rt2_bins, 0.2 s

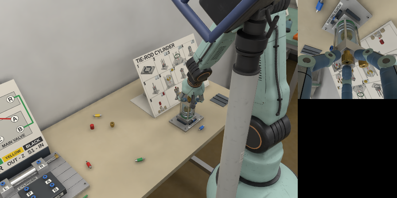R 380 -82 167, 38 -29 -88, 90 34 28, 26, tips 0 -21 146, 19 11 147, -18 9 146. Base. Camera -307 653 916, 64 -47 -61, -60 -80 0

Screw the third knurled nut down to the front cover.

0 128 128 128 100 157 200 207 128 128 128 128 128 128 128 128 128 128 128 128
